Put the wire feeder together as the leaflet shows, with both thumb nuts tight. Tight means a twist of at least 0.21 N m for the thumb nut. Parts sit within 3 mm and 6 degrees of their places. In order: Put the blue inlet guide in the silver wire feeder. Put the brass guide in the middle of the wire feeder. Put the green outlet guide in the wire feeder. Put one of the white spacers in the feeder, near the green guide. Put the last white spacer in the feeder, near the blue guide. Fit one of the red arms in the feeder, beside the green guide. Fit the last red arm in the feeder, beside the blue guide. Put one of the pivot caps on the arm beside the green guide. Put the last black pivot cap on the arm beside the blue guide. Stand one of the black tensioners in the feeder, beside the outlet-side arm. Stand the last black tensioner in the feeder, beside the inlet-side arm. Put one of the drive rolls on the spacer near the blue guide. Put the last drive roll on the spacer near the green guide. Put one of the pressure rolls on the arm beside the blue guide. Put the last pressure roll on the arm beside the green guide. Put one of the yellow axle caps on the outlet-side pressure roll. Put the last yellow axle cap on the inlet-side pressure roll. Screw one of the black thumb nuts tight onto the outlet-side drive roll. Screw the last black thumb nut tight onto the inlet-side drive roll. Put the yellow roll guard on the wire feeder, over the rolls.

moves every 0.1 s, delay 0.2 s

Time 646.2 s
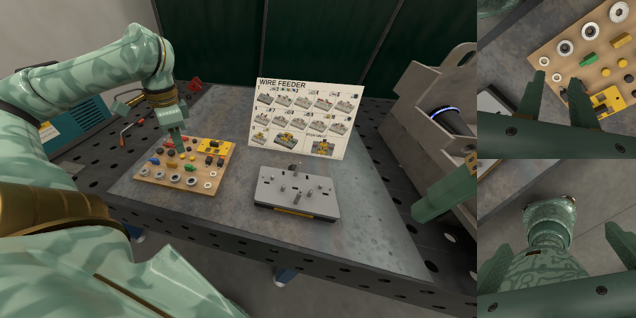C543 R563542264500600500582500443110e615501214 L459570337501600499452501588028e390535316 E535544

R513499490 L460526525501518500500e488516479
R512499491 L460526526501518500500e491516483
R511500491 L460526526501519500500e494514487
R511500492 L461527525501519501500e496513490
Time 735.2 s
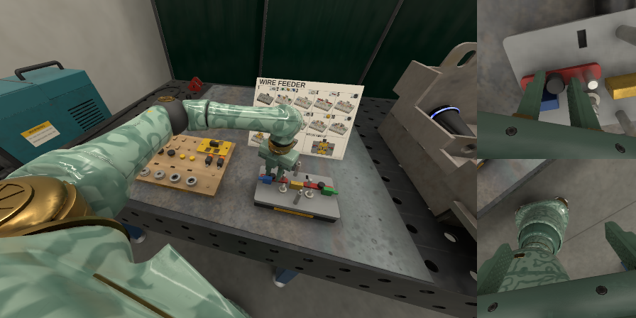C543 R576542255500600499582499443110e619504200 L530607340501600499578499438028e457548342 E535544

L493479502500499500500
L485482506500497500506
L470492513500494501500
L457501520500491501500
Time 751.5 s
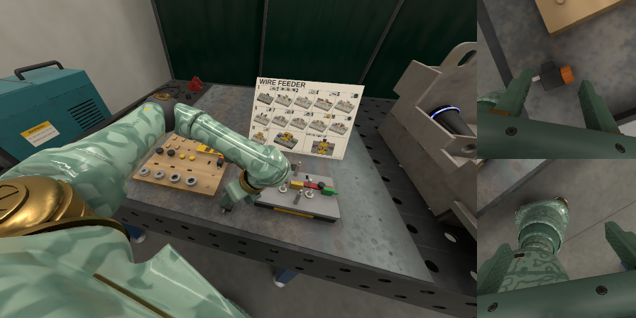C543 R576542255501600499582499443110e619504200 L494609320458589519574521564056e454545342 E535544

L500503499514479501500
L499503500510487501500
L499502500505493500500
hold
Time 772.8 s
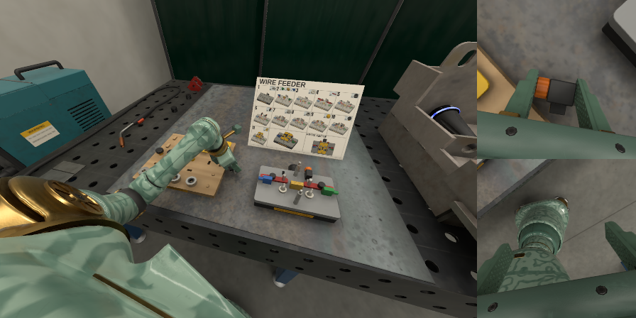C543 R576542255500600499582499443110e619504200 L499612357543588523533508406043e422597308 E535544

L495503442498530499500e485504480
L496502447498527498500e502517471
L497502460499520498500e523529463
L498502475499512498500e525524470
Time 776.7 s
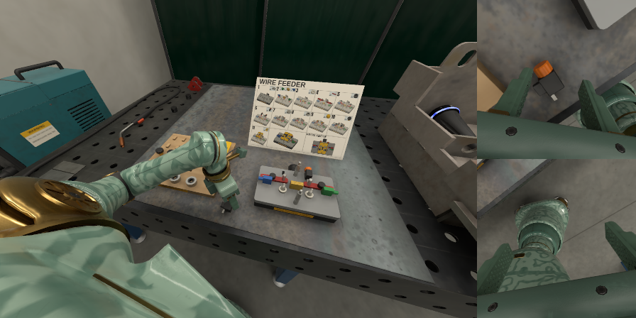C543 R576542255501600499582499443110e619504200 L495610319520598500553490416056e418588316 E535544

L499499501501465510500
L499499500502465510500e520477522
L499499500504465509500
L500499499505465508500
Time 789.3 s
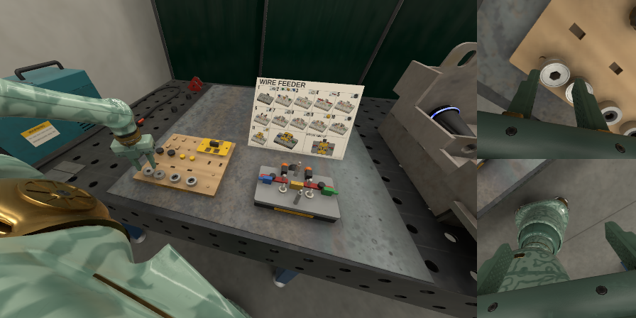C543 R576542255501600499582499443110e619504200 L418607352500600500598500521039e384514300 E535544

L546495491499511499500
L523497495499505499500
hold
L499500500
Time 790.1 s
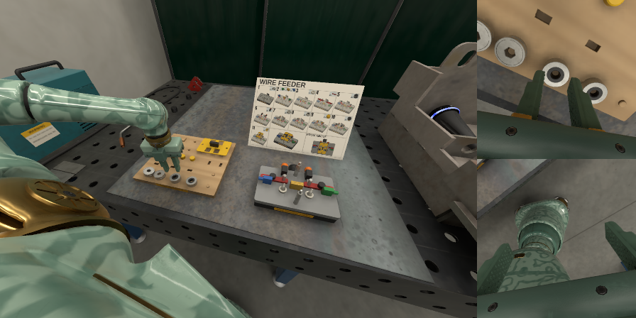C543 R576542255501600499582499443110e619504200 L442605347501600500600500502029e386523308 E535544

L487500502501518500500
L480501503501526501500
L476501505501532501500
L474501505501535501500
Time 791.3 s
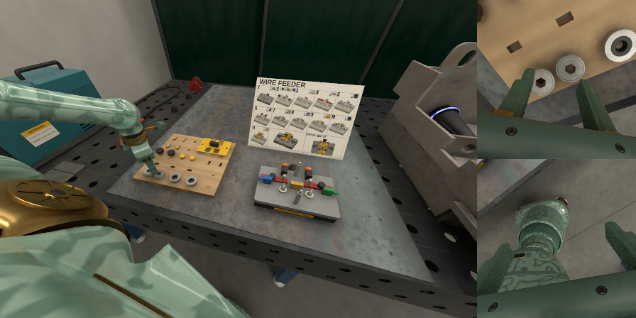C543 R576542255500600499582499443110e619504200 L421607351499600503558503418051e383516299 E535544

L494500500500505501500e490523491
L493500500500505501500e489532489
L496501500500505500500e491537490
L497500501500505500500e493538490
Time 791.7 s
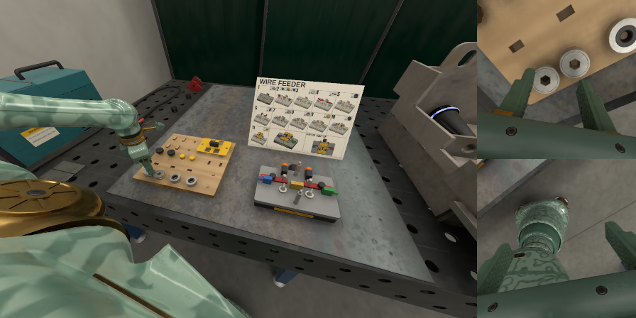C543 R576542255500600499582499443110e619504200 L419607351499600504551504414051e379524296 E535544

L495499501500505501500e495540490
Re500500501 L497501500500506500500e499542492
L497502501501506500500e502545491
L497502501501507500500e508551494
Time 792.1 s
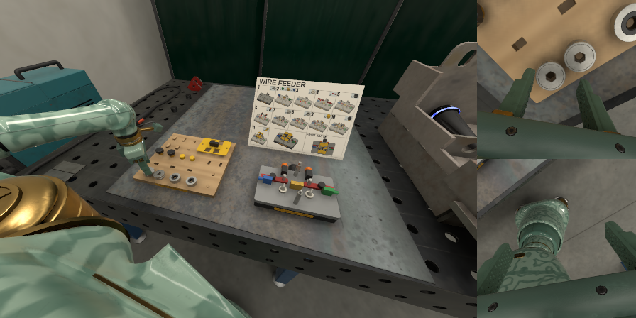C543 R576541255500600499582499443110e619504200 L417606352498600504544504410051e376540291 E535544

L498503501500508500500e512551496
L499503503500508500500e514543499
Le510526500
hold
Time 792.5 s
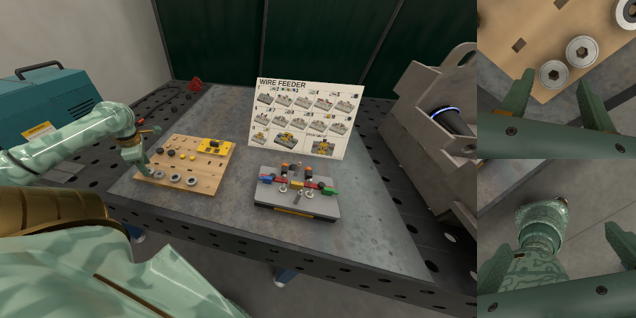C543 R576542255500600499582499443110e619505200 L415608352499600504534505406051e379562288 E535544

hold
hold
L498505500500505501500e510521498
L498510500500508501500e521539499
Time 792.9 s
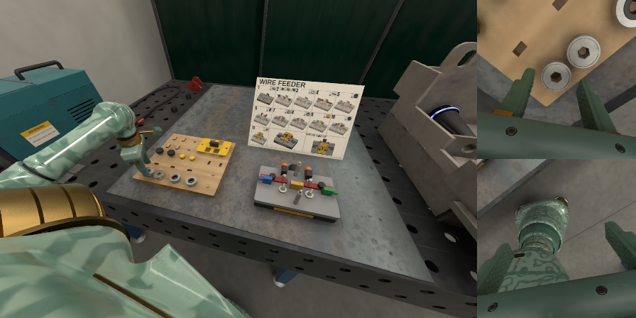C543 R576542255500600499582499443110e619505200 L415608353499600504531505405051e381569288 E535544

L500513501500506500500e521537498
L500513500e517526498
L500508500e510514498
hold
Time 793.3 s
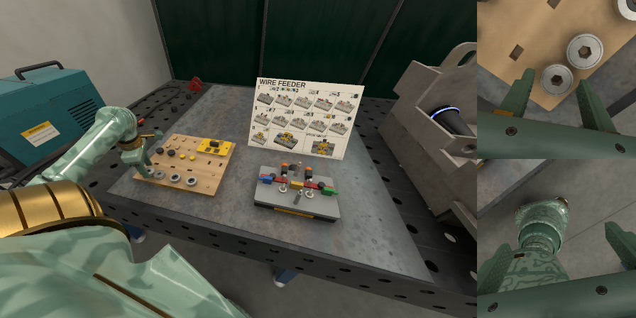C543 R576542255501600499582499443110e619505200 L414612353498600504523505403051e388581287 E535544

hold
L500499499500500500478
hold
hold
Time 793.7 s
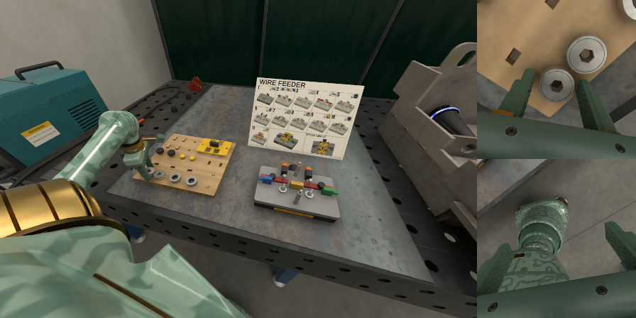C543 R576542255501600499582499443110e619505200 L414614353498600504523505403051e390584287 E535544

hold
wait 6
L500492500
L501485500e486479504
L507481498e483472506
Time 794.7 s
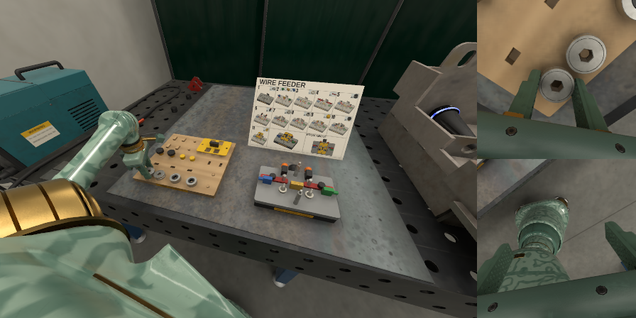C543 R576542255500600499582499443110e619505200 L414614353498600504523505403038e390584287 E535544

L516480496e485471508
L532485493500499498500e488468512
L545491491500499497500e491464518
L551494490500499497500e494459524
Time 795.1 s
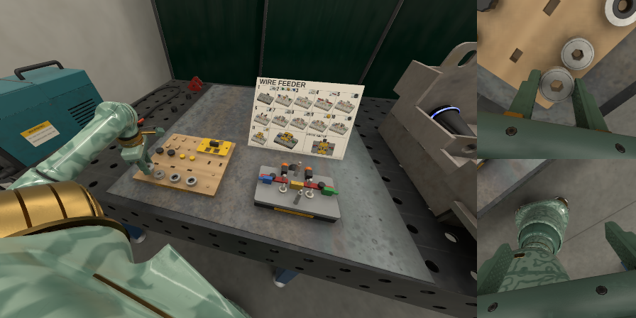C543 R576541255501600499582499443110e619504200 L418607352498600505522505403038e384573290 E535544

L552494490500500496500e500456529
L552494490500500496500e507456533
L552494490500499496500e514458536
L553494490500499496500e521461538
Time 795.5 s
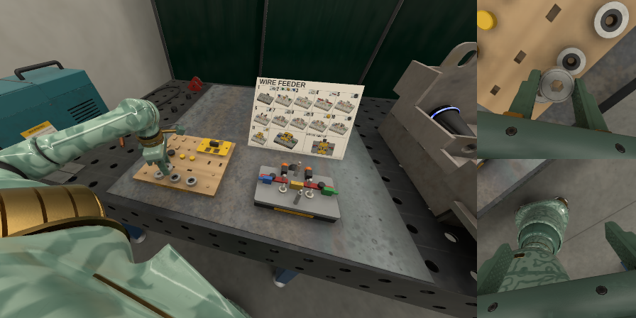C543 R576542255501600499582499443110e619505200 L439604348502600505524504403038e382555300 E535544

L553493490500500496500e527466536
Re500500500 L553493490501500496500e532475535
L553493490501499496500
L554494489500500496500
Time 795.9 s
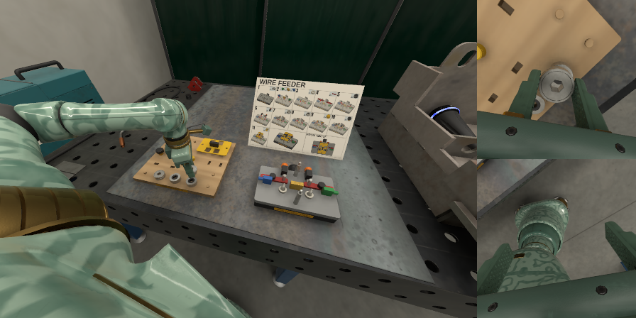C543 R576542255501600499582499443110e619504200 L462602343506600504524503403038e391537317 E535544

L553493490500500496500
L553493491500499496500
L553493491500499496500
L553493491501500496500e550484518
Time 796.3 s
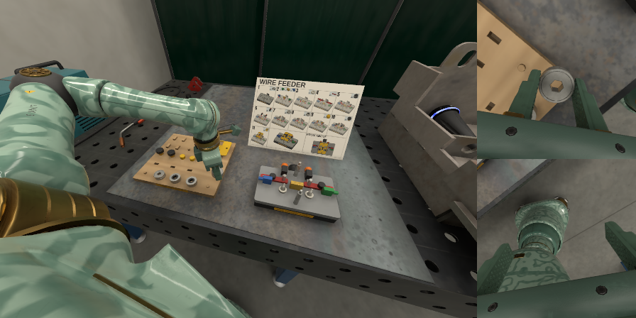C543 R576542255501600499582499443110e619504200 L486600338511599504525502403038e409529331 E535544

Re500500500 L552493491501500496500e550486513
L553492491501499497500
L553493491500499496500
L550494491500499496500
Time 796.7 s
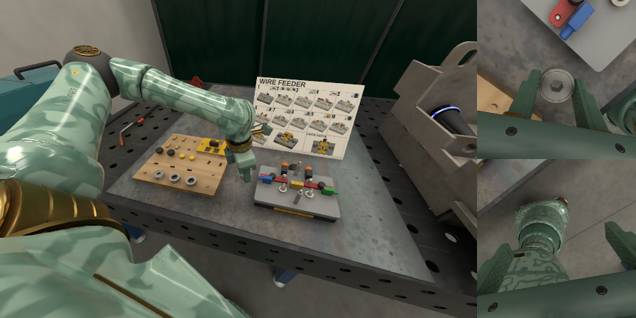C543 R576541255501600499582499443110e619504200 L509597334515599504526500403038e431523339 E535544

L546495492501499497500
L535499495501500497500
L522503497
L511502500
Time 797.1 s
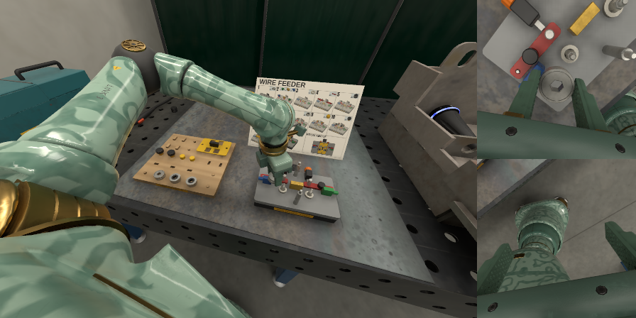C543 R576542255501600499582499443110e619504200 L529596330518598504527499404038e452521341 E535544

hold
hold
hold
hold
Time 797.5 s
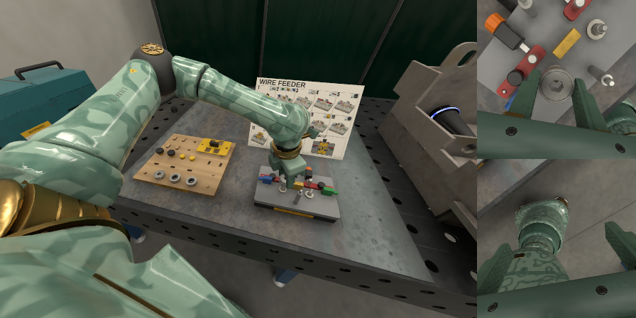C543 R576542255500600499582499443110e619505200 L537597328520598504527499404038e458523341 E535544

hold
L499499500
hold
L499499500
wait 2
L500504499501497498500
L500509498501495497500
L500511498
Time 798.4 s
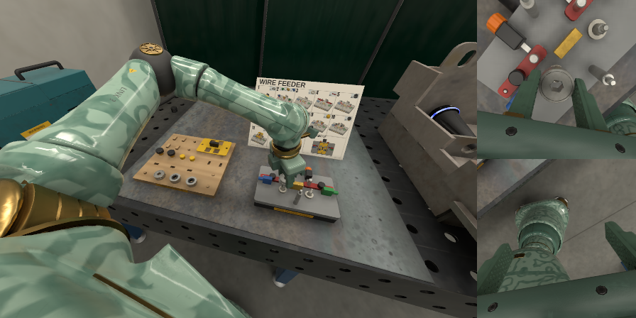C543 R576542255500600499582499443110e619505200 L537597329520598505527499404038e457523341 E535544

L500511499500499499500e500504501
L499508500e502502500
L499505500
L500503499
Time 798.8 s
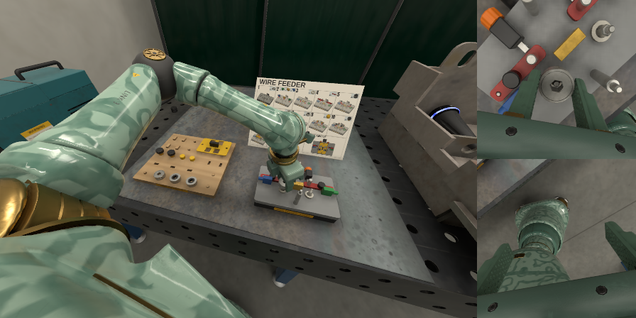C543 R576542255500600499582499443110e619505200 L537602328523597506531499405038e458525341 E535544

L500503499
hold
L500500500
hold
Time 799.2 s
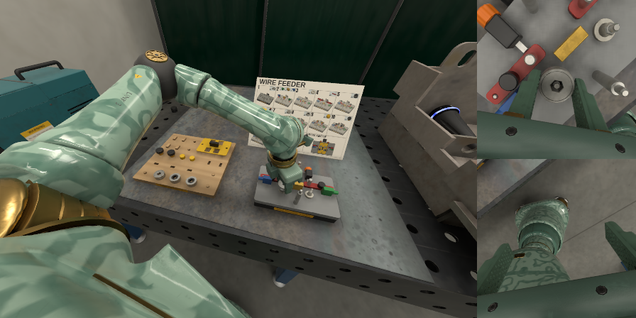C543 R576542255500600499582499443110e619504200 L537604328523597506531499405038e458526341 E535544

hold
L500503500
L499506500
L499506500
L500504500
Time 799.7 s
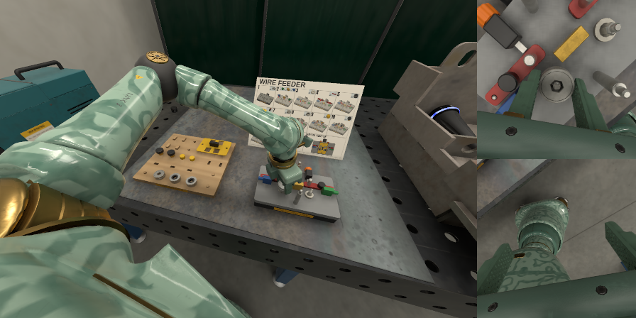C543 R576542255500600499582499443110e619504200 L537605328523597506531499405038e458526342 E535544

L500502500
hold
hold
L499500500501500500510
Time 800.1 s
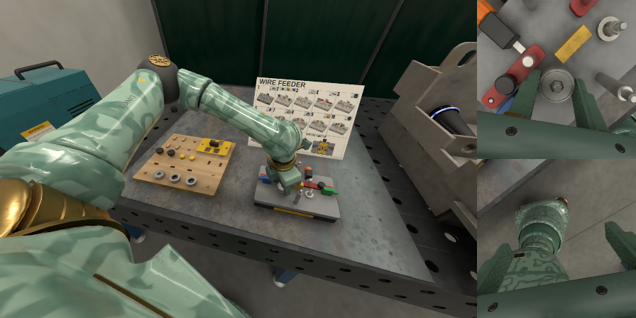C543 R576542255500600499582499443110e619504200 L537606328523597506531499405038e459527342 E535544

L499499500501500500507
L500499500
L500498500
L500490499
L498482499
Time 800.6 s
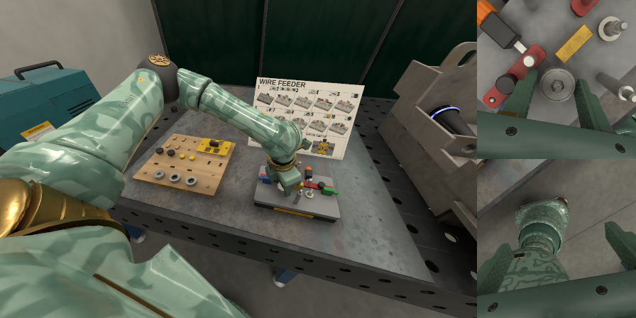C543 R576542255500600499582499443110e619504200 L537606328523597507531499405045e458527342 E535544

L490480501499496500500
L479483504497492500508
L464492507496487501500
L452500508495482502500
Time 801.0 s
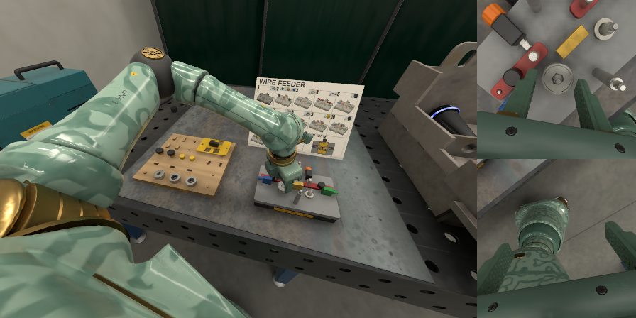C543 R576542255500600499582499443110e619504200 L536601328523597507532499405045e455524341 E535544

Re500500501 L448504509495480502500e454499495
L447505509495479502500
L447506509495479503500
L447506510495480503500
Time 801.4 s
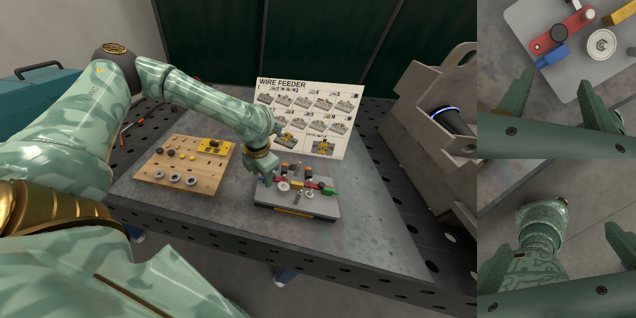C543 R576542255500600499582499443110e619505200 L517599332520598506555494417053e437522340 E535544

L448506509496480503500
L447506509496479503500e451519478
L447506510496479503500e453521475
L446506510496479504500e457522471
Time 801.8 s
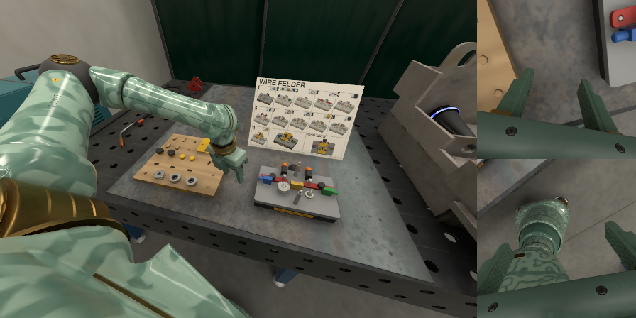C543 R576542255500600499582499443110e619505200 L494601337516599504578490439053e415527334 E535544

L446506510497479504500
L447506510498479504500
L447506509497480503500
L446506509497480503500
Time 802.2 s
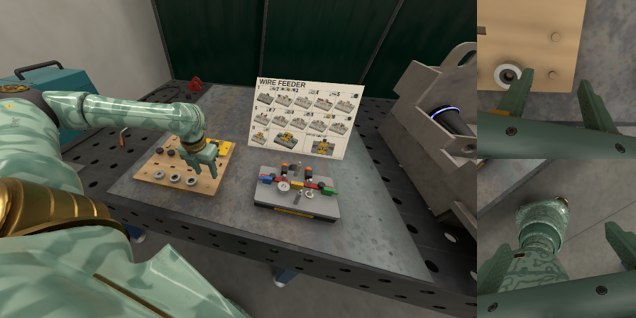C543 R576542255500600499582499443110e619505200 L471604341511599503594491467053e395536321 E535544

L446506510498479504500
L447505510498479504500e483513470
L449505509499480504500e486513472
L454505509499482504500e490510478
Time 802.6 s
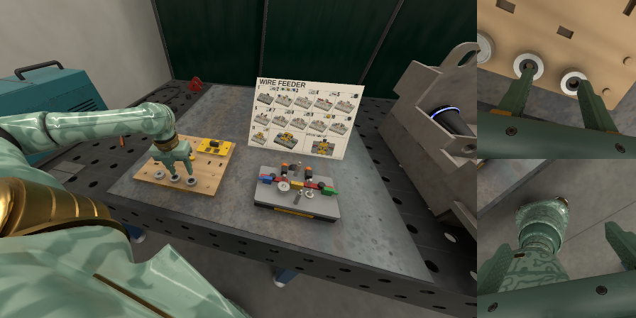C543 R576542255500600499582499443110e619505200 L448606346506600502600494498053e383543306 E535544

L464506507499486503500
L476505504500491502500
L488503502500495502500
hold
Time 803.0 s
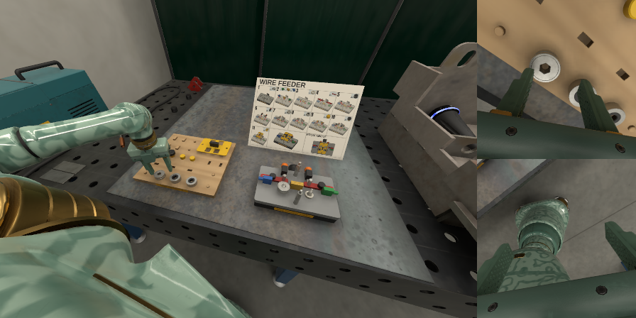C543 R576542255500600499582499443110e619505200 L428609349502600501597498524053e378548296 E535544

hold
hold
L500505500
L501511499
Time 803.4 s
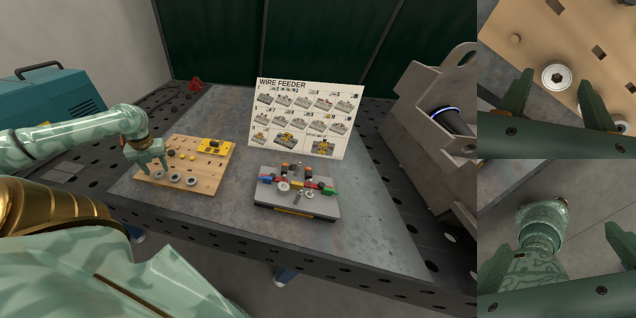C543 R576542255500600499582499443110e619505200 L425610350500600501596500528053e378548295 E535544

L501513499
L500512500
L500507500
hold
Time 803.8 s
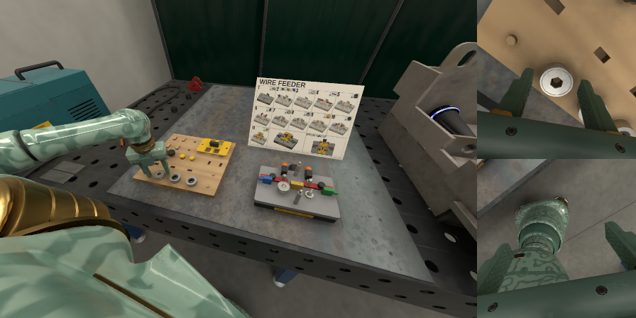C543 R576542255500600499582499443110e619505200 L426614350500600500596500528053e378548296 E535544

hold
L500499499500500500476
hold
hold
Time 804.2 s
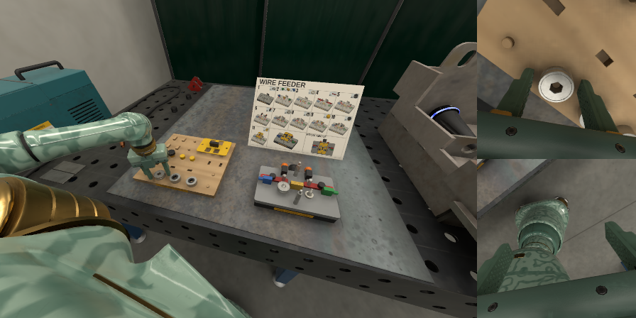C543 R576542255500600499582499443110e619505200 L426615350500600501596500528053e378548296 E535544

L500500500
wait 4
L501500500
hold
hold
hold
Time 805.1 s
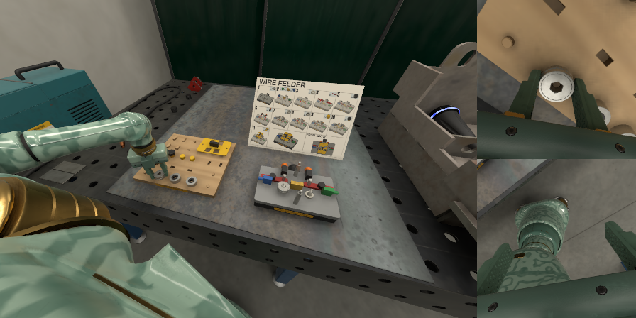C543 R576542255500600499582499443110e619505200 L426615350500600501596500528038e378547296 E535544

L500493500
L501486499
L507482498
L517481496e503499507
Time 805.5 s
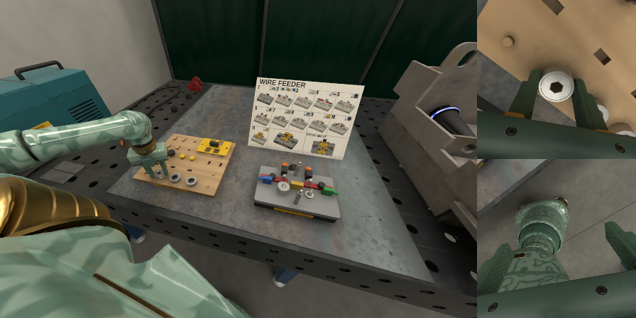C543 R576542255500600499582499443110e619505200 L426613350500600501596500528038e378547296 E535544

L532485494
L545490491
L551492490
L552492489
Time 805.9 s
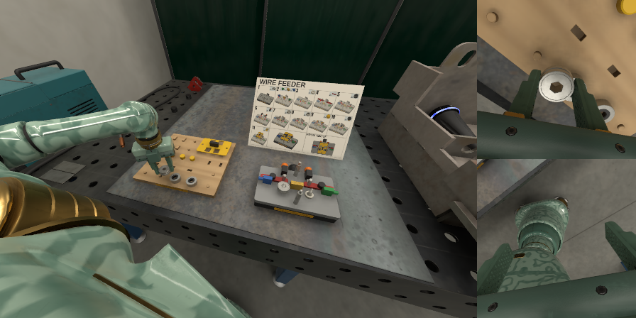C543 R576542255501600499582499443110e619505200 L436607348500600501596500528038e380546300 E535544

L552492489
L553493490
L553493490e538481538
L553492489
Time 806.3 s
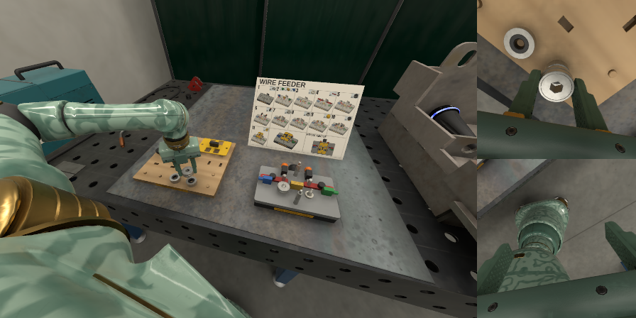C543 R576542255501600499582499443110e619505200 L459604343499600500596500528038e390539316 E535544

L553491490
L553492490
L552492490
L552492489
